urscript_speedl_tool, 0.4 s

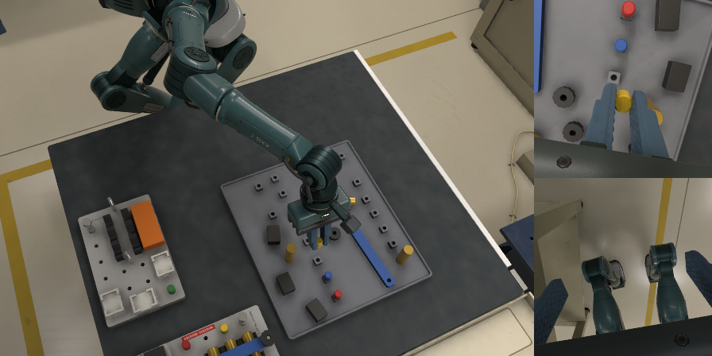R -600 806 889, 0 100 0, -63 0 77, 110. L 143 917 393, 11 97 -24, -92 1 -40, 14. Base. Camera 1034, 4 86 51, 100 -4 0

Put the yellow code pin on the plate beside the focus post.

speedl(in_tool([0.000, 0.000, 0.000, 0.00, 0.00, 0.00]), a=5) # right
rq_move(0) # right
speedl(in_tool([-0.067, 0.149, -0.037, 0.00, 0.00, 0.00]), a=5) # left
rq_move(255) # left
set_base([0.000, 0.000, 0.000])
